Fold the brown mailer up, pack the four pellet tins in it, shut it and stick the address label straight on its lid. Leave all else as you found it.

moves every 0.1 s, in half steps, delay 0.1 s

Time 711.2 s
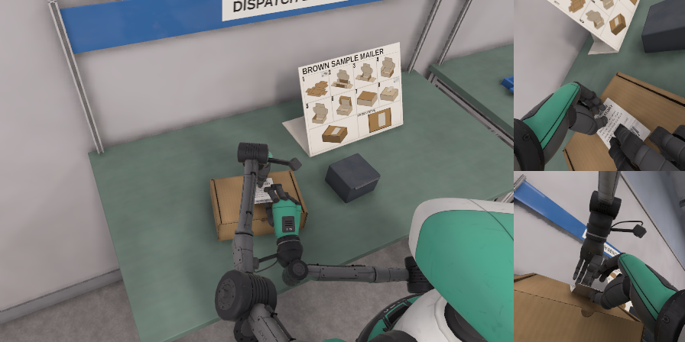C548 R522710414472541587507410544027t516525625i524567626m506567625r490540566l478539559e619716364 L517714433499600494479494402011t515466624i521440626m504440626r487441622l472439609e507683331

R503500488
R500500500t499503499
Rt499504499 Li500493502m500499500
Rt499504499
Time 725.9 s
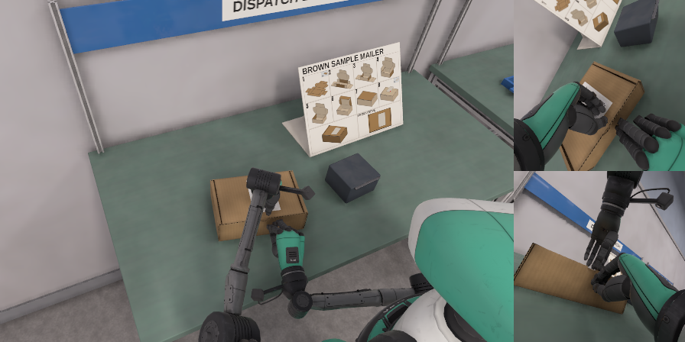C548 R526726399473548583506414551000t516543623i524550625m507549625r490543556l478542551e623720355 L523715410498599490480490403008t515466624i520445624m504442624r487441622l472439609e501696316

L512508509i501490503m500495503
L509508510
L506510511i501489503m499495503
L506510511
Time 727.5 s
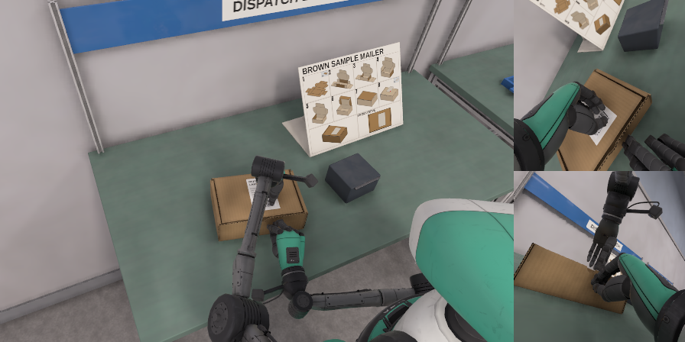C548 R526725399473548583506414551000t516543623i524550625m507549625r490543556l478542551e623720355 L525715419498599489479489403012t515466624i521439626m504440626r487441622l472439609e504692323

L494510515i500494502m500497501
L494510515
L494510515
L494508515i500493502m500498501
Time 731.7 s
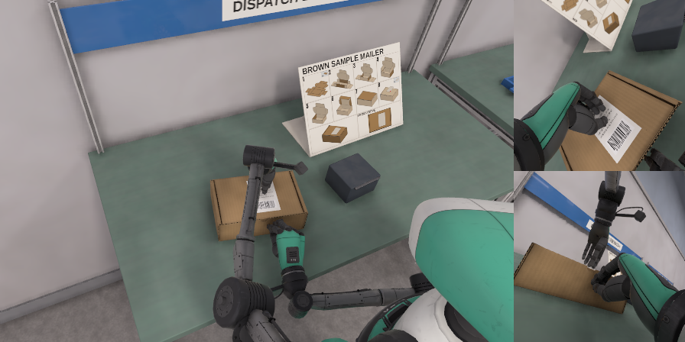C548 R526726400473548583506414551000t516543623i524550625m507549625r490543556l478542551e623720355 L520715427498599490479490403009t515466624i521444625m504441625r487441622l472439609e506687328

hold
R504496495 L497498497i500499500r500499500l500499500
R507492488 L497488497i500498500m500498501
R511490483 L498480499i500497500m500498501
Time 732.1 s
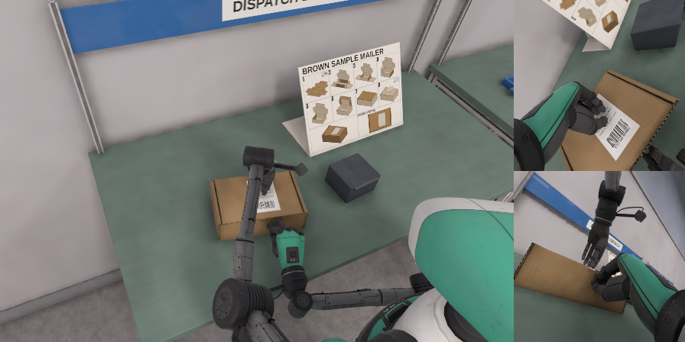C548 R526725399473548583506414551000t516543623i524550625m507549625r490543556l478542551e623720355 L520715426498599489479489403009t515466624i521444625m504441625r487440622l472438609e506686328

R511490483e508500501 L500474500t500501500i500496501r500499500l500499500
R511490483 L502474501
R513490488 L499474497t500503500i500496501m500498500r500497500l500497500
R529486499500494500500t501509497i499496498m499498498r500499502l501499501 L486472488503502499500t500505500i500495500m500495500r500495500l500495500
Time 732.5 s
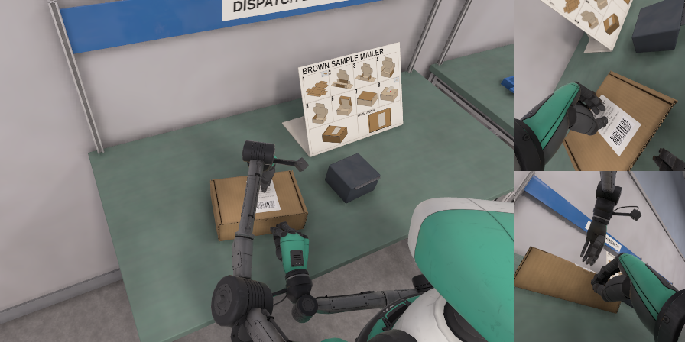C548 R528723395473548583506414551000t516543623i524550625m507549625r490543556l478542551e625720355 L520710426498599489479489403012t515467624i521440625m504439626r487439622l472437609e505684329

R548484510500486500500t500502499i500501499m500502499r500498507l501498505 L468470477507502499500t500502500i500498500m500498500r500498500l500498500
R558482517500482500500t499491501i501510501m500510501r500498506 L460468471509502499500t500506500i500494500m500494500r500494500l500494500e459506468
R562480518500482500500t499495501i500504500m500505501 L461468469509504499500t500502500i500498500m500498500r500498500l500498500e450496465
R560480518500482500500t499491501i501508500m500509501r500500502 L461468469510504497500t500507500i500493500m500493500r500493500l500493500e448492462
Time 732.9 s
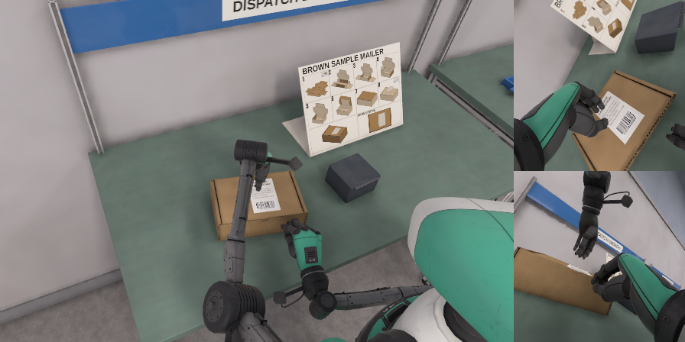C548 R538720397465549580500415552000t515540624i524555626m507554625r490541562l479540556e642718360 L514703422498600494478494403022t515471624i521435626m504435626r487434622l472432609e498685324

R558480517500482500500t500497500i499502499m499503500r500500502l500500502 L461468469510504497500t500502500i500499500m500499500r500499500l500499500
R558480517500482500500t500492500i500508500m500507500r500500502 L461468469510504497500t500507500i500494500m500494500r500494500l500494500
R560480518500482500500t500498500i499502500m500502500r500500502e582444537 L460470465508504497500t500502500i500499500m500499500r500499500l500499500
R556482520502482501500t500493500i500507500m500506500r500500502l500500502 L462474455508504497500t500507500i500493500m500493500r500493500l500493500
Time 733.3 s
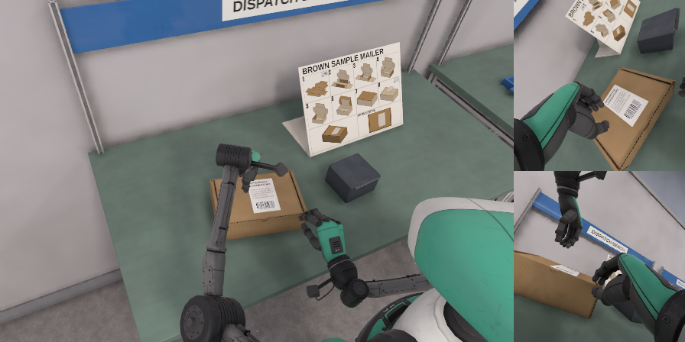C548 R550715401455549575493415552013t515533624i524561625m506561625r490540564l479540558e660708367 L505697416500600501475501403032t515477624i521430626m504430626r487429622l472427609e490685316

R549486522502482501500t500498500i500502500m500502500r500500502 L462480444507502499500t500501500i500498500m500499500r500499500l500499500
R547488523500482500500t500492500i500508500m500507500l500499501 L463480436507502499500t500506500i500493500m500494500r500494500l501494500
R549486524500482500500t500498500i500502500m500502500l500499501 L462482433505502498500t500501500i500499500m500499500r500499500l501499500
R549486522500482500500t500493500i500507500m500507500 L463482436506502496500t500507500i500494500m500493500r500493500l501494500
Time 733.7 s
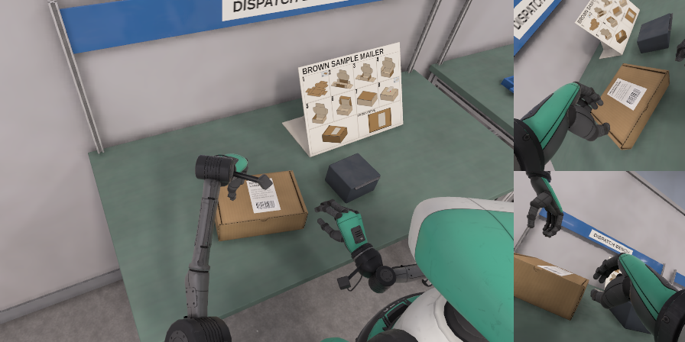C548 R560712405445548568487414550024t515527624i524567625m507566625r490540566l479540559e675693373 L498692404501600507473507404041t515481624i521425626m504425626r487425622l472423609e484688305

R549488522500480500500t500498500i500502500m500502500 L463482436506502496500t500502500i500499500m500499500r500499500l500499500
R548488521500480500500t500493500i500507500m500507500 L463482436505502498500t500507500i500494500m500494500r500494500l500495500
R547488523500480500500t500498500i500502500m500502500 L463482436505502498500t500501500i500499500m500499500r500499500l500499500
R549488524500482500500t501493500i500507500m500507500 L463482436507502499500t500506500i500493500m500493500r500493500l500493500
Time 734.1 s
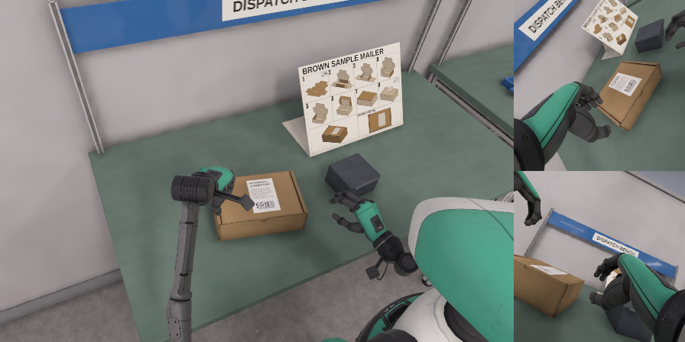C548 R570710409436548560480415548034t514522624i524572625m507572625r490540566l479539560e685673377 L490688391503599512472512405051t515486624i521421626m504421626r487420622l473419609e480690292

R548490521500482500500t501489500i500510500m500510500 L464482440505502498500t500510500i500490500m500490500r500490500l500490499
R530492512t500484500i500515500m500516500 L477488461503502499500t500516500i500484500m500485500r500485500l500486497
R510496506500496500500t500482500i500517500m500518500 Lt500516500i500486500m500485500r500486500l500488496
Rt500482500i500515500m500518500 Li500490500r500490500
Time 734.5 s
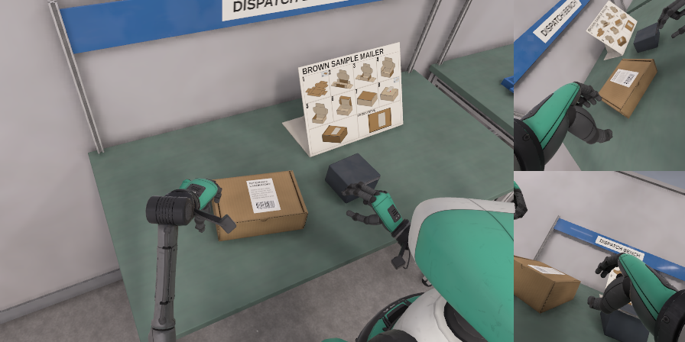C548 R577708412430549553475415546060t515510624i524585625m507585625r490540566l479539560e688661378 L484685381504599516471516406076t515498625i521407626m504408626r487407622l473406607e478691284

Ri500511500
R500500500i500507500
Ri500503500
R501498496 Lm500500499
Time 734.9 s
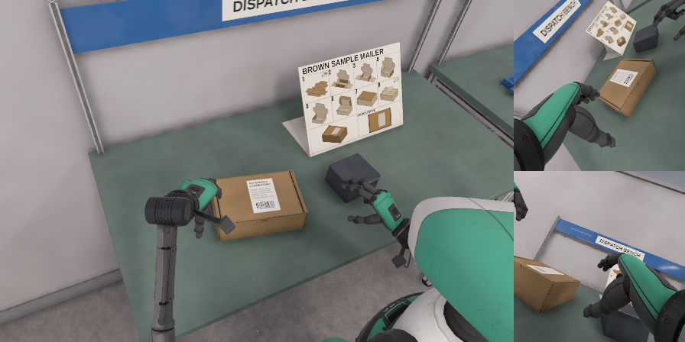C548 R577708412430549553475415546089t515495624i524599625m507599625r490540566l479539560e688661378 L484685382504599515471516406091t515506624i521400626m504401626r487400622l472401605e478691285

L500500500
hold
hold
hold
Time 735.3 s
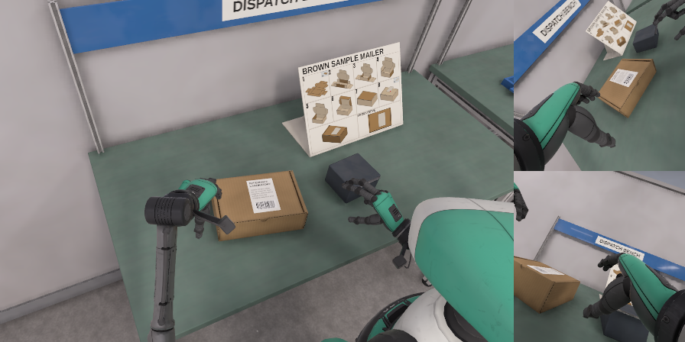C548 R577708412430549553475415546090t515494624i524599625m507599625r490540566l479539560e688660378 L484686382504599515471516406091t515506624i521400626m504401625r487400622l472401605e478691285

hold
hold
hold
hold
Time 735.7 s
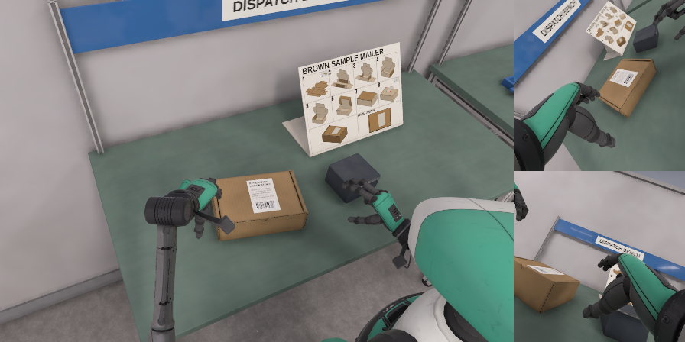C548 R577708412430549553475415546090t515494624i524599625m507599625r490540566l479539560e688660378 L484686382504599515471516406091t515506624i521400626m504401625r487400622l472401605e478691285

hold
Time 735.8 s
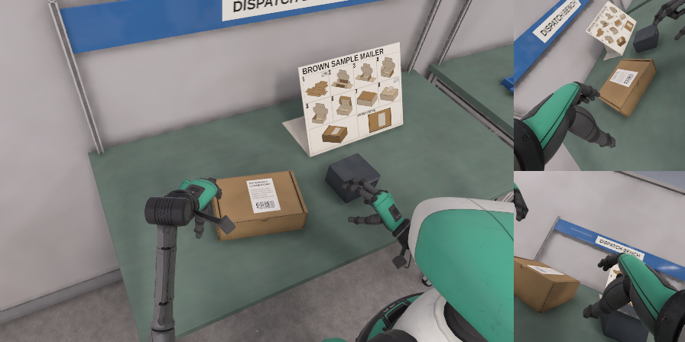C548 R577708412430549553475415546090t515494624i524599625m507599625r490540566l479539560e688660378 L484686382504599515471516406091t515506624i521400626m504401625r487400622l472401605e478691285

hold
hold
hold
hold
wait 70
done
